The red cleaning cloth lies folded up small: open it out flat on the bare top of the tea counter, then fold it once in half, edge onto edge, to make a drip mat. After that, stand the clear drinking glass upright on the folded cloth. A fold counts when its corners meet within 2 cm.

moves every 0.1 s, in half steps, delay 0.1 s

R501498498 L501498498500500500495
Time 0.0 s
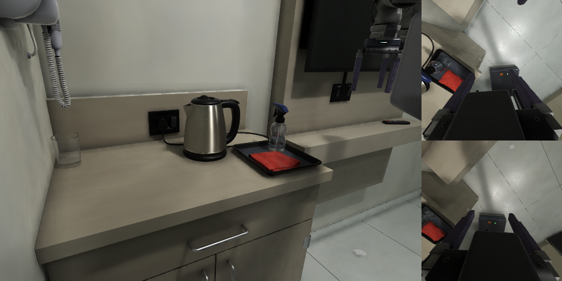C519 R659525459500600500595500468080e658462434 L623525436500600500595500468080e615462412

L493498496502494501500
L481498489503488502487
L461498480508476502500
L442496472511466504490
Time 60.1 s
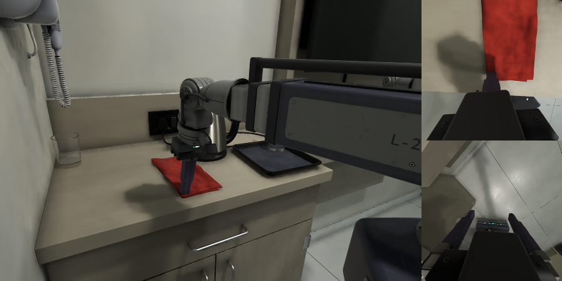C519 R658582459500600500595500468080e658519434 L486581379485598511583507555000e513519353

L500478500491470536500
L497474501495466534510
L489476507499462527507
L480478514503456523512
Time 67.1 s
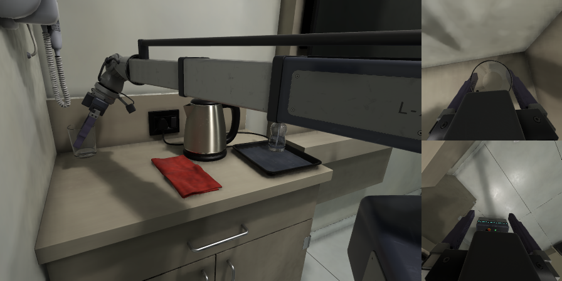C519 R658574459500600500595500468080e658511434 L408564416449584481465500594069e455511411

L615496480500532500500
L615496480501534498500
L613496479501532498500
L613496479500532500500
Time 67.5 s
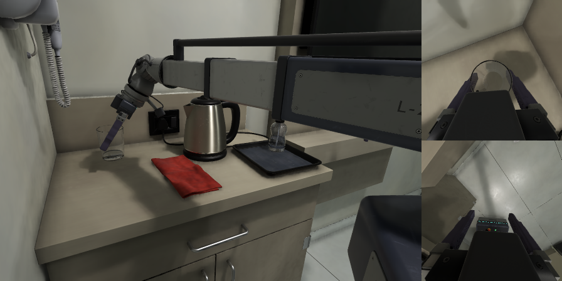C519 R658574459500600500595500468080e658511434 L430564413446584492486500599069e478511400

L613496479500532500500
L616496478500532500500
L615498480501530498500
L616498486501530498500
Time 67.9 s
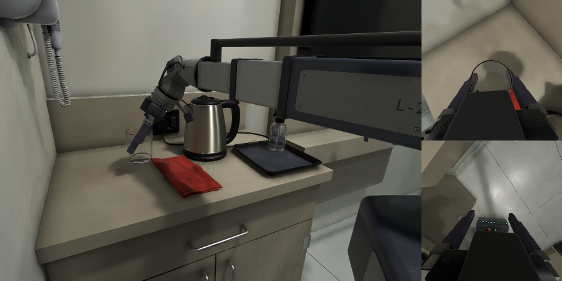C519 R658574459500600500595500468080e658511434 L451564409445584504507500600069e499511388

L617498488500530500500
L615496492500530500500
L595496494500524500500
L571498497500518500500
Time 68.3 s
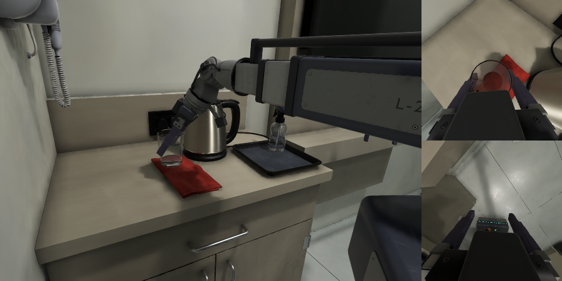C519 R658574459500600500595500468080e658511434 L473563407447584514527500596069e518511378

L540498498
hold
hold
hold
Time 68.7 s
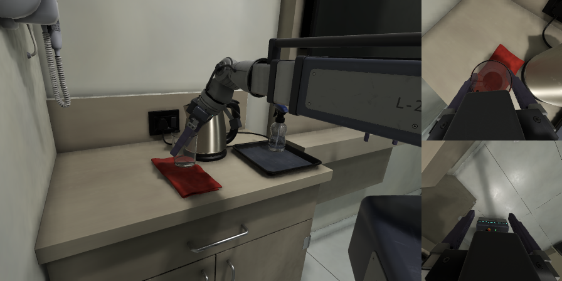C519 R658574459500600500595500468080e658511434 L480564407448584517532500595069e526511374

hold
hold
L499498497
hold
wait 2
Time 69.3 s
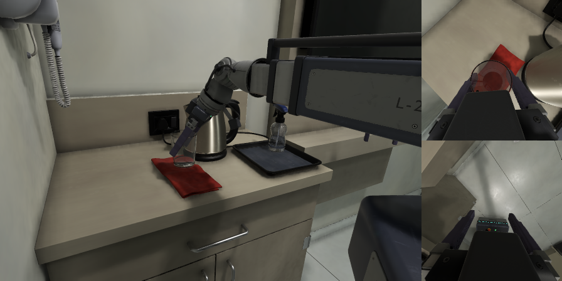C519 R658574459500600500595500468080e658511434 L480564406448584517532500595069e525511374

R501500498 L503498499500500500500
R501508498e500510500 L503508499e500510500
R501524498e500526500 L503522499e500526500
R501536498e500538500 L501536498e500538500
R500538500e500540500 L501536498e500540500
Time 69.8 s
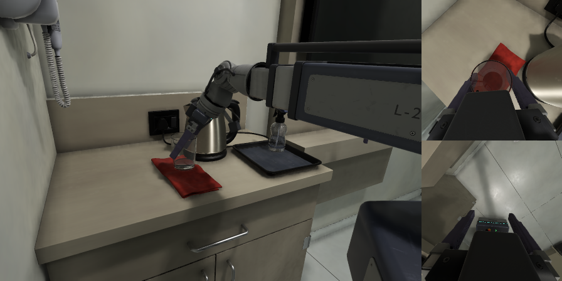C519 R658576459500600500595500468080e658513434 L480567406449584517532500595069e525513374

R502524501e500528500 L501524498e498528499
hold
hold
R501498498
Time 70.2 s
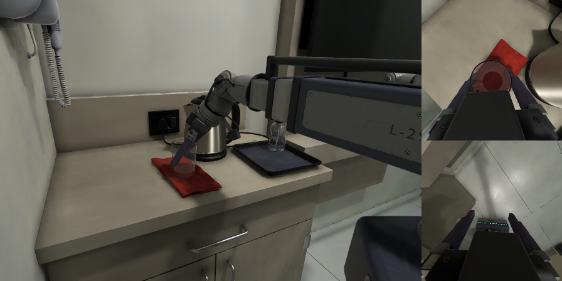C519 R659581459500600500595500468080e658518434 L480571406448584517532500595070e525518374

hold
hold
L500500500500500500510
hold
hold
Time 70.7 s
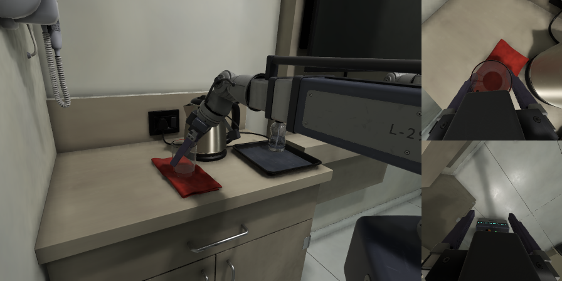C519 R659581459500600500595500468080e658518434 L480571406449584517532500595069e525518374

hold
hold
hold
hold
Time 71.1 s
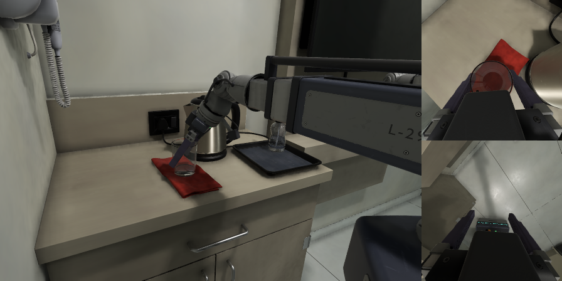C519 R658581459500600500595500468080e658518434 L480571407449584517532500595079e525518374

hold
L501496498
R500490500e500492500 L501488498e500492500
R500476500e500478500 L501474498e500478500
R501458498e500462500 L503458499e500462500
R501444498e500452500 L503444499e503452499
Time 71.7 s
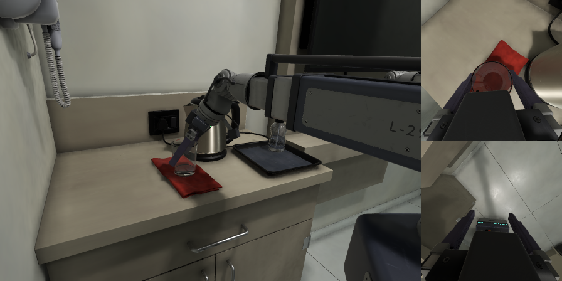C519 R658580459500600500595500468080e658517434 L480570406448584517532500595079e525517374

R501432498e500450500 L501432498e506450497
R501434498e500450500 L501434498e506450497
R501434498e500450500 L501436498e504450498
R501434498e500450500 L500438500e500450500
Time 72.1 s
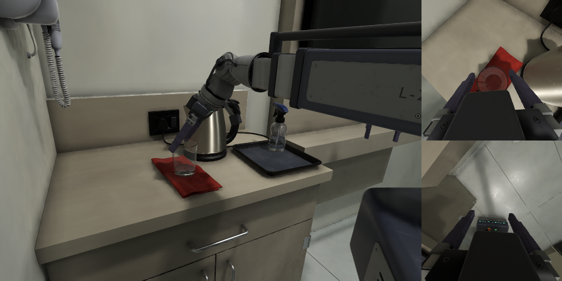C519 R658570459500600500595500468080e658507434 L480559406447583518532500595079e526507374

R503434499e500450500 L500440500e500450500
R503436499e500450500 L501440498e500450500
R503434499e500450500 L503440499e501450498
R501440498e500450500 L503444499e498450499
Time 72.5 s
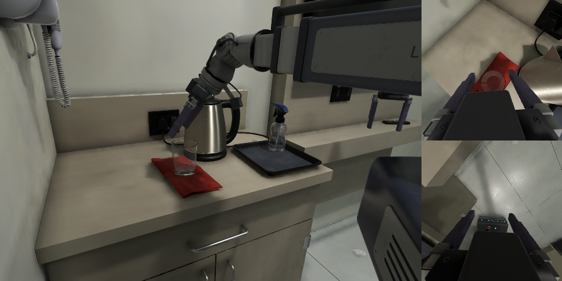C519 R658560459500600500595500468080e658497434 L480549407447583518532500595079e526497374

R501450498e500452500 L503454499e494452503
R500468500e500470500 L501472498e495470502
hold
hold
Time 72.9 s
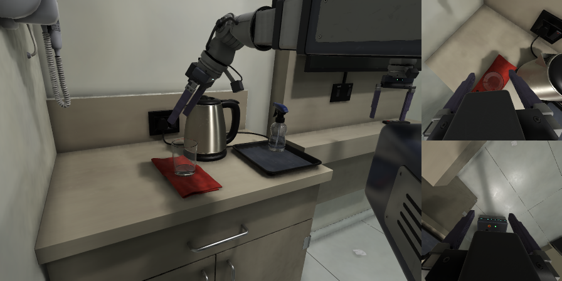C519 R658551459500600500595500468080e658488434 L480541407449584517532500595079e525488374

R501500498
hold
hold
hold
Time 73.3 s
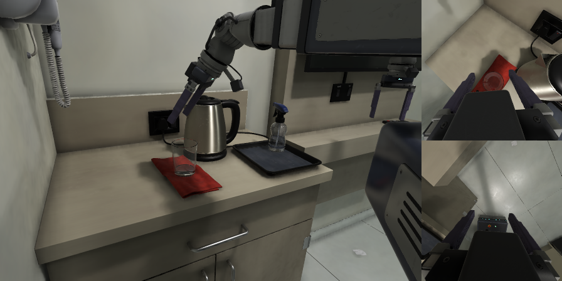C519 R658551459500600500595500468080e658488434 L480541407449584517532500595079e525488374

hold
hold
hold
hold
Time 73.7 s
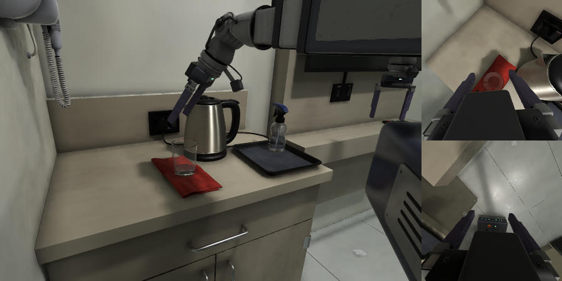C519 R658551459500600500595500468080e658488434 L480541407449584517532500595079e525488374

hold
hold
hold
hold
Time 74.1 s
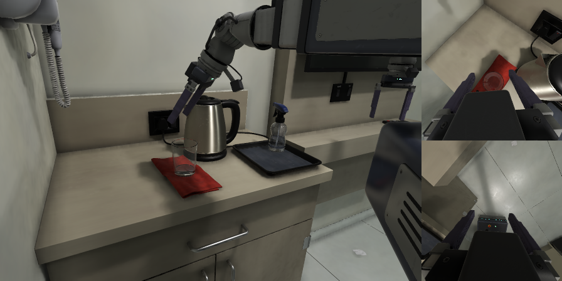C519 R658551459500600500595500468080e658488434 L480541407449584517532500595079e525488374

done
